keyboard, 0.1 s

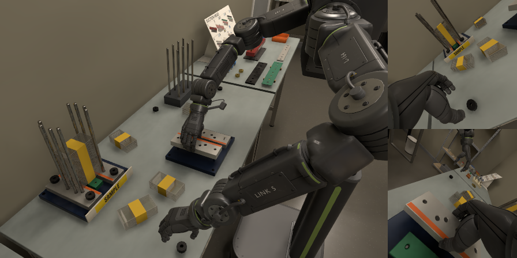R 10 620 717, -1 100 -1, -39 -2 -92, 45, tips 14 10 105, 18 68 105, 3 69 106, -10 68 102, -23 65 91. L -26 599 358, 0 100 0, 96 0 -28, 44, tips 13 -11 104, 18 -67 105, 3 -67 105, -11 -68 102, -23 -70 92. Base. Camera 691, 0 61 79, 100 -1 0

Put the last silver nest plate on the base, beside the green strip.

R> d1 f1 x15 thumb -1 0 0
